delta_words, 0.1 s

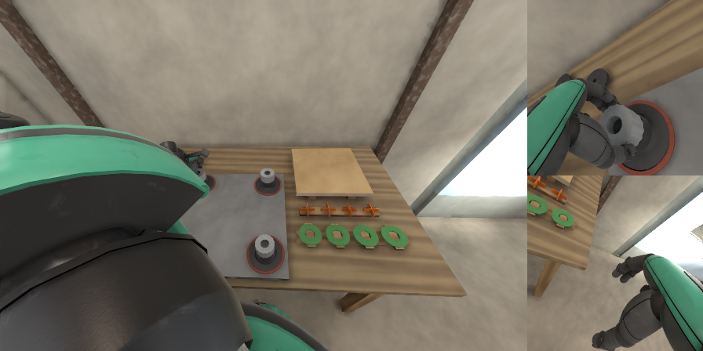R 502 371 -57, 0 100 1, 35 -1 94, 84, tips 15 -3 124, 24 96 125, 6 96 125, -10 40 66, -22 39 59. L -312 521 551, 0 100 1, 15 1 -99, 49, tips 18 -14 124, 23 -79 125, 4 -77 125, -10 -42 56, -22 -42 51. Base. Head 45 42. Camera 588, -3 70 71, 100 5 0

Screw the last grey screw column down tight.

R away 1 tipaway 0 open 1t500500500i500500500m500501500r500500499l500500500 L right 1 down 7 near 1 cw 5 close 14t499467492i499518497m501517495r500500500l501501500 B500500500
